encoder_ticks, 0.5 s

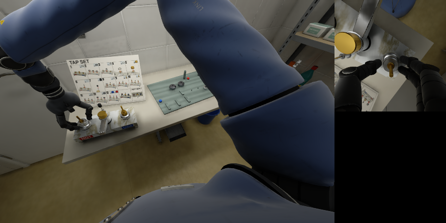R joints 116 -9 -107 98 -65 23 76, 581 302 107, -1 0 -100, -53 85 1, 44, tips 0 -34 177, 15 33 179, -15 33 178. Torso joints 578. Base. Camera 130 -22 589, 62 -18 -77, -28 -96 0
3366,1943,828,3164,1313,2304,2916,44,0,-34,177,15,33,179,-15,33,178,578,0,0,2048

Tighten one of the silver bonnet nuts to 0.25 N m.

3429,1921,761,3174,1416,2344,2293,44,0,-34,177,15,32,179,-15,33,178,578,0,0,2048
